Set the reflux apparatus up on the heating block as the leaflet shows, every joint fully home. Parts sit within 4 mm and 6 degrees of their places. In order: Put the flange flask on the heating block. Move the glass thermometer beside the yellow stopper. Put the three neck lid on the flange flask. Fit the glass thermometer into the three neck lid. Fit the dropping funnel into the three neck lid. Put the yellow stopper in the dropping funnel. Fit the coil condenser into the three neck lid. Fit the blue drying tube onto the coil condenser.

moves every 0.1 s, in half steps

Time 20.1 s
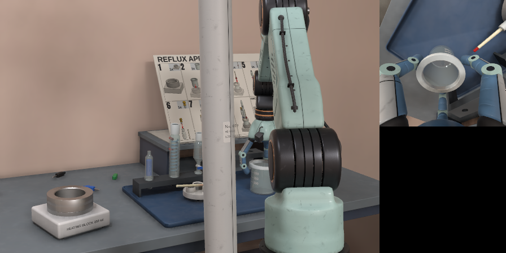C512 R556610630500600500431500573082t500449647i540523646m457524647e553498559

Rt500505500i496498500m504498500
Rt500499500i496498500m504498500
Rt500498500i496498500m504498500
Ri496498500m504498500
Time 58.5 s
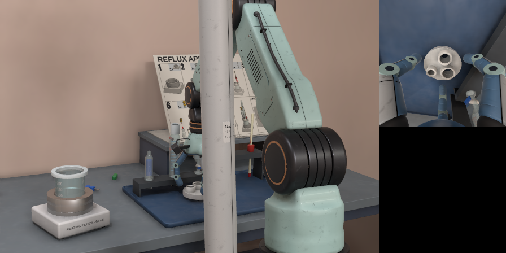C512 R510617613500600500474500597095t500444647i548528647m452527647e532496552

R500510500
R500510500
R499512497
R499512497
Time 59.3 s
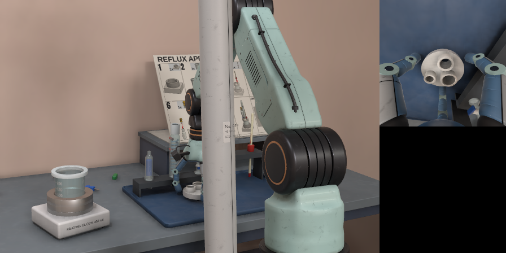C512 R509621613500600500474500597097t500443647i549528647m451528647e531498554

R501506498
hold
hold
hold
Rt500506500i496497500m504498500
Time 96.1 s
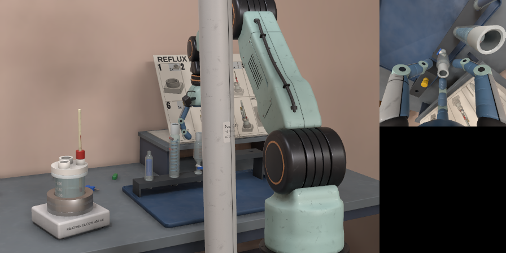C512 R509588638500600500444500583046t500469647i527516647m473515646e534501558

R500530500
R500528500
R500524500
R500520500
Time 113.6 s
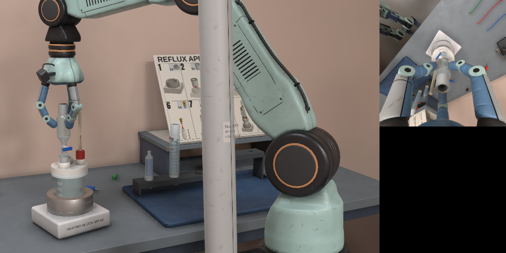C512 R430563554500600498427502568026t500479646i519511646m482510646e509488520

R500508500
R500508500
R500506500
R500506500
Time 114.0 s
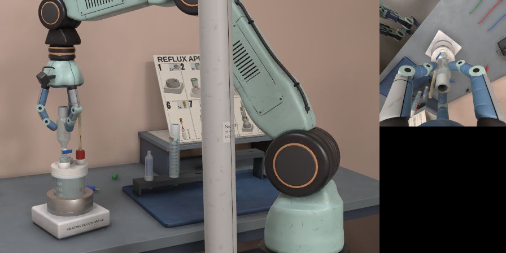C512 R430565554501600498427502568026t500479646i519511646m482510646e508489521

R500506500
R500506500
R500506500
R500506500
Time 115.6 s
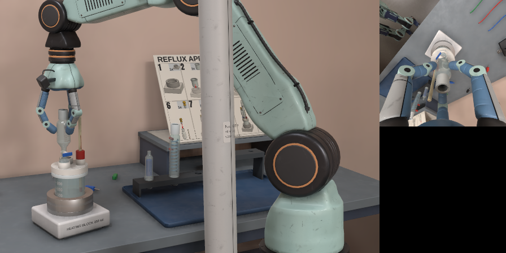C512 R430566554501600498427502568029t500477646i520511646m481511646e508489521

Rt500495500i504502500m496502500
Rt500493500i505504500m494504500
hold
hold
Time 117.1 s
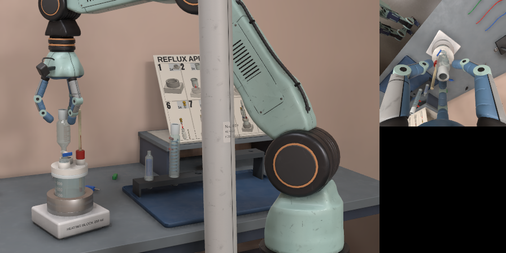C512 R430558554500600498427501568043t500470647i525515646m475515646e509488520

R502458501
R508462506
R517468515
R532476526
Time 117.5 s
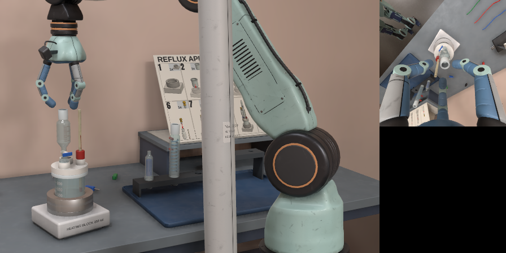C512 R432550556500600498427501568043t500470647i525515646m475515646e511487520

R542486537502498501500
R555494548
R566500557
R574506563
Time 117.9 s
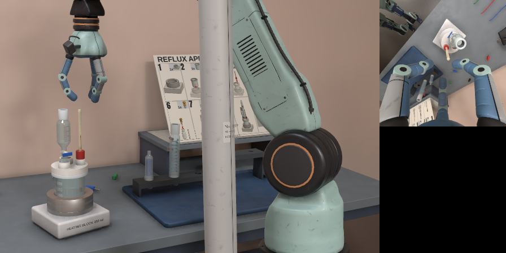C512 R444548566500600499426500567043t500470647i525515646m475515646e518483521

R574506563501498498500t500505500i497498501m503498501
R573506565
R571506566i497498500m503498500
R571504566500498500500t500505498i495497498m505497498
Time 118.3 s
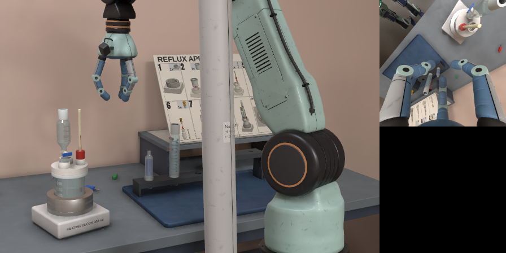C512 R460550580500600499425501566036t500475647i523514647m477513647e526481524

R572506564t500501500i499499500m501499500
R573512565t500499500
R572516562503498499500
R571520562
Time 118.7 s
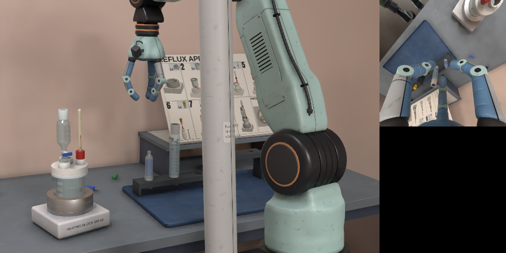C512 R474552592499600499425500566034t500475646i522513647m478512647e531481527

R571522562
R570528563
R571532562
R571534562503498499500
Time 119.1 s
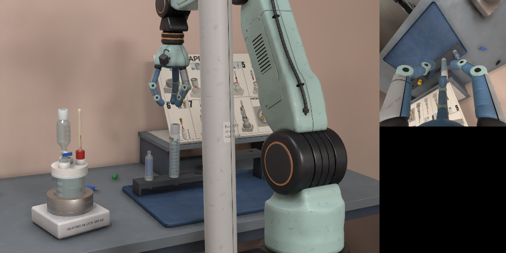C512 R491558608499600499424500565035t500475647i522513647m478512647e534483533

R569534561
R568534563
R568532563
R568532563501498498500
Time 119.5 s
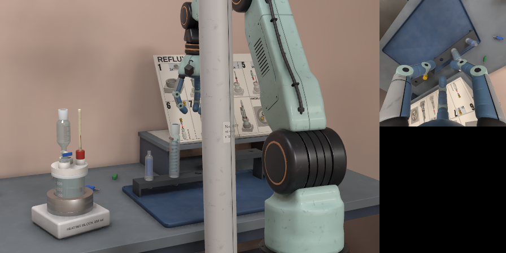C512 R507565621499600500423500564035t500475647i522513647m478512647e537486541

R568532563
R566532562
R563532560502498501500
R554534554
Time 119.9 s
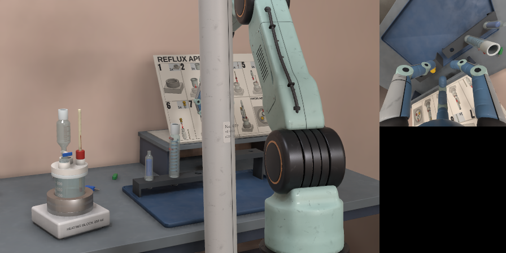C512 R521572635499600499422500563035t500475647i522513647m478512647e540493551

R545536550
R534538545
R528538539
R522536534
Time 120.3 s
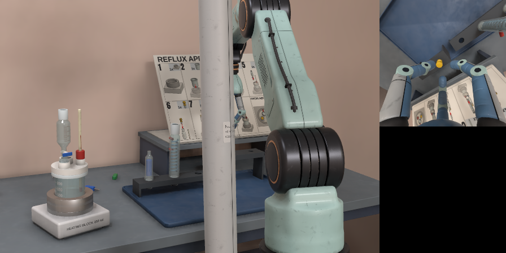C512 R529581644499600500422500563035t500475647i522513647m478512647e543501560

R517536530
R511536523
R507534514
R504532506
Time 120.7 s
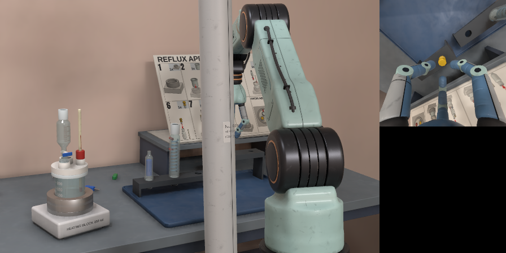C512 R532588650499600500422500563035t500475647i522513647m478512647e543506565

R503530504
R502524501
R500520500
R500514500
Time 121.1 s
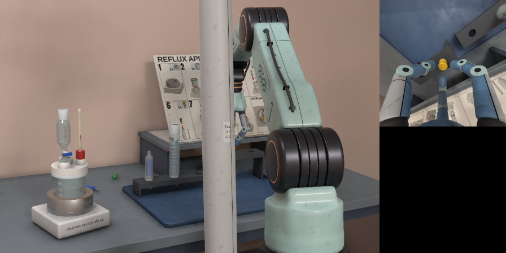C512 R532594650500600500422500563035t500475647i522513647m478512647e543508567

R500508500
hold
hold
hold
Rt500502500i496498499m504498499
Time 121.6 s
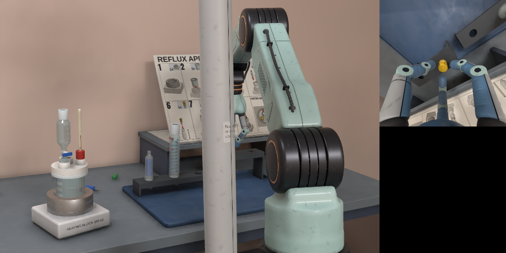C512 R532595650500600500422500563034t500475647i522513647m478512647e543508567

R500502500t500506498i491495497m509495497
R500506500t500503499i496498498m504498498
R500510500t500500501i501501501m499501501
R500510500
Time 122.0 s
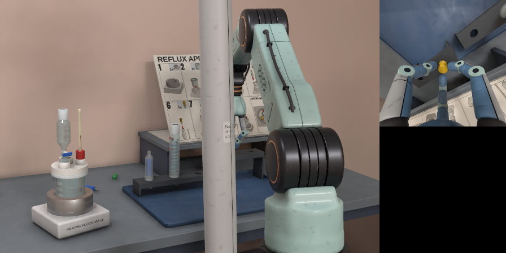C512 R532596650500600500422500563027t500478646i518511646m482510646e543509567

R500510500t500499501
R500510500
R498510499i501500500
R499510497
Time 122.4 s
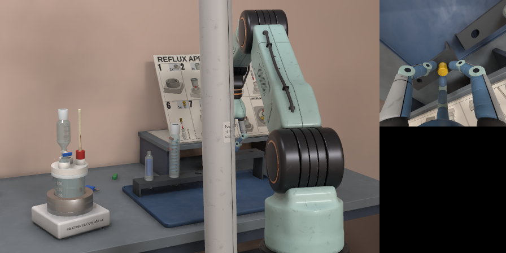C512 R532598650500600500422500563029t500477647i519512647m481511647e543509568

R501510498
R500508500
R500506500
R500504500
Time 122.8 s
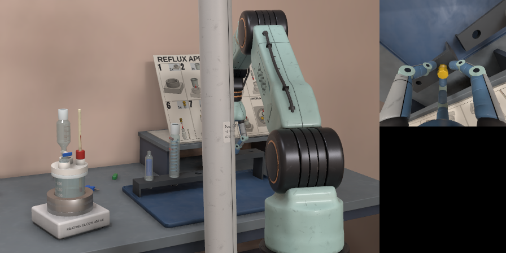C512 R532600650500600500422499563029t500477647i520511647m481511647e543510568

hold
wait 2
Rt500505500i495497500m504497500
hold
Rt500502499i498499499m503499499
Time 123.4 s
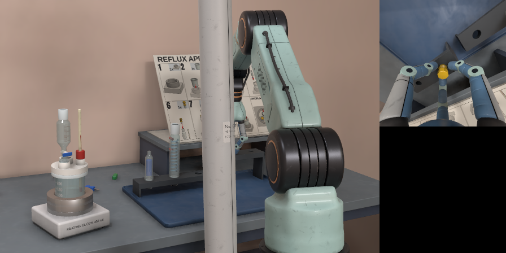C512 R532600650500600500422499563023t500481647i517510647m483510647e543510568

Rt500506498i493496497m508496497
Rt500501500i499500500m501500500
Ri500500501
Rt500500499i499500500m501499500
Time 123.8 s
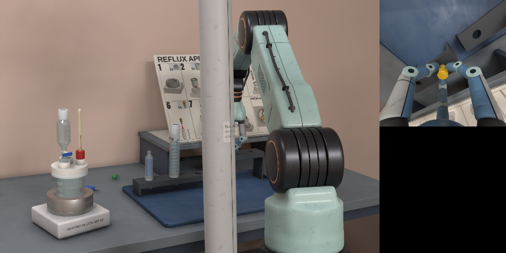C512 R532600650500600500422499563017t500483646i514508646m486508646e543510568

Rt500504498i495497497m505497497
Rt500503499i496498498m504497498
Rm503498499
Ri499499500
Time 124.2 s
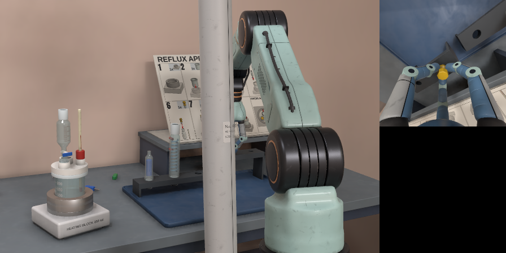C512 R532600650500600500422499563014t500485645i513508645m487507646e543510568

Rt500504498i495497498m506497497
Rt500507496i491494495m511494494
Rt500508497i490494495m511494494
Rt500507497i490494494m511494494
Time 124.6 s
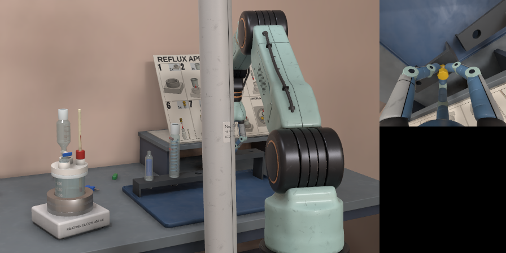C512 R532600650500600500422499563011t500486645i512507645m488507645e543510568

Rt500507497
hold
hold
Ri491495495
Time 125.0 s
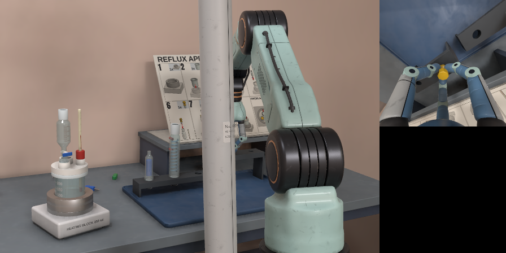C512 R532600650500600500422499563010t500486645i511506644m489507645e543510568

hold
hold
hold
R498498499t500506498i493496497m508495496
R500496500
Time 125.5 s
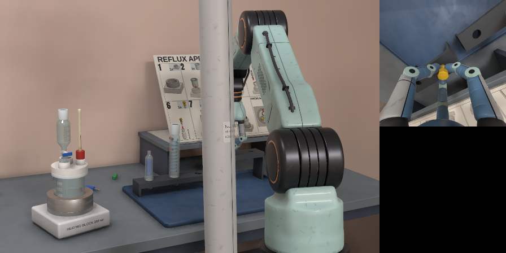C512 R532600650500600500422499563011t500486645i511507645m489507645e543510568

R500494500t500506497
R500492500
R500490500
R501488498
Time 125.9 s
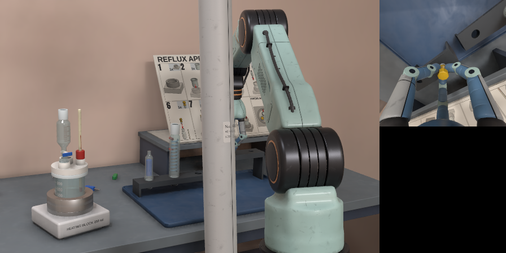C512 R532598650500600500422499563011t500486645i511507645m488507645e543509568

R501488498
R500490500
R500490500
R501488498
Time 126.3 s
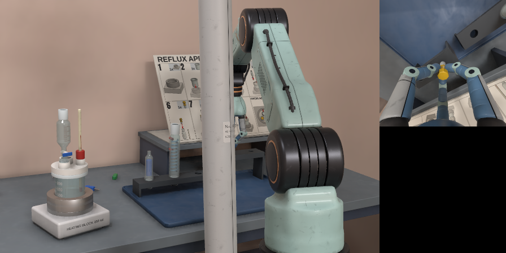C512 R532596650500600500422499563011t500486645i511507645m488507645e543508567

R501488498
R500490500
R500494500
R500496500
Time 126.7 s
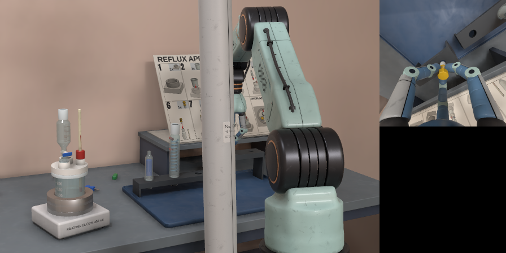C512 R532594650500600500422499563011t500486645i511507645m488507645e543508566

hold
hold
hold
R500496500
R499488497
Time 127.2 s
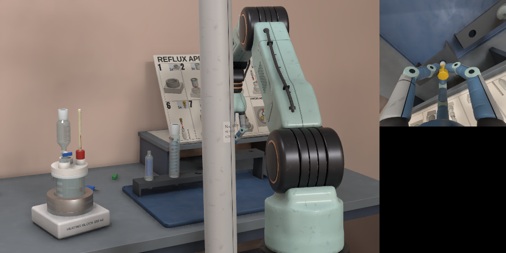C512 R532594650500600500422499563011t500486645i511507645m488507645e543507566

R497476492
R494468484
R487458476
R480452471499498497500
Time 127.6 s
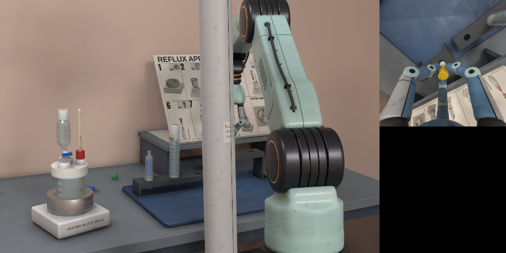C512 R530585646500600500422499563011t500486645i511507645m488507645e543503562

R474448461
R468446454500498500500
R464446450499496502500
R460448448
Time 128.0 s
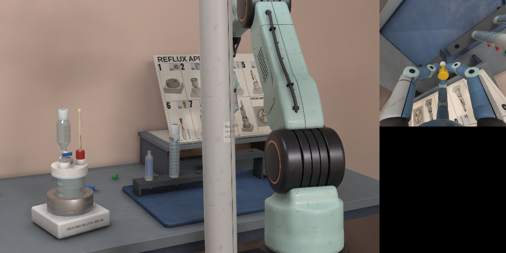C512 R523574636500600500421500561011t500486645i511507645m489507645e541494553

R458450447498496499500t500507497i491496496m509495495
R456452447498496499500
R456454447500496500500
R458456447
